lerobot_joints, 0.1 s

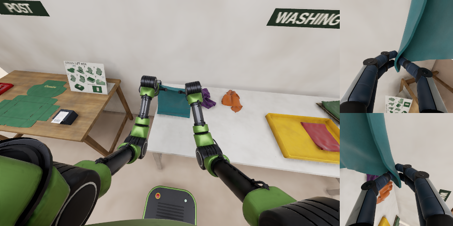R joints -19 33 88 -10 -96 19, 780 -55 298, 92 -6 -39, 39 -3 92, 0, tips 0 -8 146, 12 6 148, -12 8 148. L joints -3 30 94 0 -97 1, 788 188 306, 92 -3 -39, -39 1 -92, 0, tips 0 10 146, 12 -6 148, -12 -8 148. Torso joints 642. Base. Head 8 52. Camera 110 11 861, 61 9 -79, 14 -99 0
{"right_j1.pos": -18.9, "right_j2.pos": 32.8, "right_j3.pos": 88.0, "right_j4.pos": -10.1, "right_j5.pos": -95.6, "right_j6.pos": 19.5, "right_grip.pos": 0, "right_thumb_x.pos": 0.0, "right_thumb_y.pos": -8.0, "right_thumb_z.pos": 146.2, "right_index_x.pos": 11.5, "right_index_y.pos": 5.6, "right_index_z.pos": 148.1, "right_middle_x.pos": -11.5, "right_middle_y.pos": 7.7, "right_middle_z.pos": 147.6, "left_j1.pos": -2.8, "left_j2.pos": 30.4, "left_j3.pos": 93.7, "left_j4.pos": -0.3, "left_j5.pos": -97.1, "left_j6.pos": 0.7, "left_grip.pos": 0, "left_thumb_x.pos": 0.0, "left_thumb_y.pos": 9.9, "left_thumb_z.pos": 146.4, "left_index_x.pos": 11.5, "left_index_y.pos": -6.0, "left_index_z.pos": 147.9, "left_middle_x.pos": -11.5, "left_middle_y.pos": -8.4, "left_middle_z.pos": 148.0, "t1.pos": 642.4, "forward.pos": 0.0, "left.pos": 0.0, "turn_left.pos": 0.0, "pan.pos": 8.0, "tilt.pos": 52.0}

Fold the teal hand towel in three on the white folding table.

{"right_j1.pos": -18.7, "right_j2.pos": 33.3, "right_j3.pos": 85.9, "right_j4.pos": -10.0, "right_j5.pos": -93.9, "right_j6.pos": 19.6, "right_grip.pos": 0, "right_thumb_x.pos": 0.0, "right_thumb_y.pos": 8.5, "right_thumb_z.pos": 138.3, "right_index_x.pos": 11.5, "right_index_y.pos": -8.6, "right_index_z.pos": 141.6, "right_middle_x.pos": -11.5, "right_middle_y.pos": -4.7, "right_middle_z.pos": 141.3, "left_j1.pos": -2.9, "left_j2.pos": 30.9, "left_j3.pos": 91.5, "left_j4.pos": -0.3, "left_j5.pos": -95.4, "left_j6.pos": 0.7, "left_grip.pos": 0, "left_thumb_x.pos": 0.0, "left_thumb_y.pos": -6.9, "left_thumb_z.pos": 138.3, "left_index_x.pos": 11.5, "left_index_y.pos": 8.0, "left_index_z.pos": 141.2, "left_middle_x.pos": -11.5, "left_middle_y.pos": 6.6, "left_middle_z.pos": 141.5, "t1.pos": 642.4, "forward.pos": -0.2, "left.pos": 0.0, "turn_left.pos": 0.0, "pan.pos": 8.0, "tilt.pos": 52.0}
